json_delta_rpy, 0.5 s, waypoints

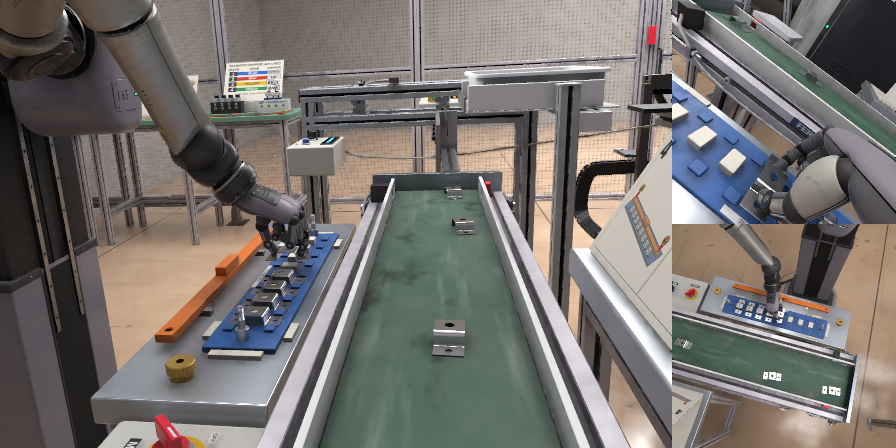R 403 -121 882, 0 29 -96, 100 -1 0, 15, tips 13 20 104, 13 58 105, 5 37 53, -8 36 47. Base. Camera 609 -908 1138, -16 95 -26, 99 15 -5

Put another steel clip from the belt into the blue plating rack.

{"arm": {"position": {"x": 0.2, "y": 0.0, "z": -1.5}, "rotation": {"roll": 0.0, "pitch": 0.0, "yaw": 0.1}, "grip": 0.00, "thumb": {"thumb_x": 1.0, "thumb_y": 8.9, "thumb_z": -1.6}, "index": {"index_x": 1.4, "index_y": -9.0, "index_z": -2.1}, "middle": {"middle_x": 0.0, "middle_y": 0.0, "middle_z": -0.1}, "ring": {"ring_x": 0.0, "ring_y": 0.0, "ring_z": -0.1}}, "base": {"forward": 0.1, "left": -0.2, "turn_left": 0.0}}
